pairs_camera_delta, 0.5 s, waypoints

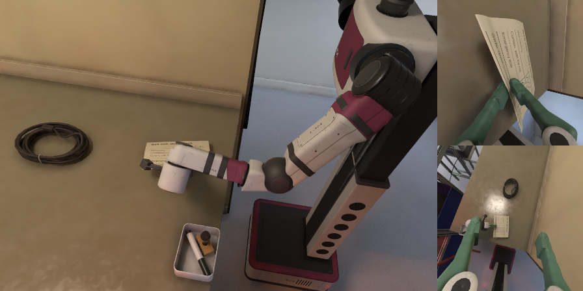R -66 -414 594, -56 57 61, 11 -68 73, 100. L -126 61 943, -9 -8 99, -1 -100 -9, 2. Camera 812, 6 -66 -75

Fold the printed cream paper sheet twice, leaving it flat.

R: position x=+0 y=+0 z=+0 | L: position x=+0 y=+38 z=+8 rotation rx=-2.5 ry=-0.1 rz=-0.1 grip=+40
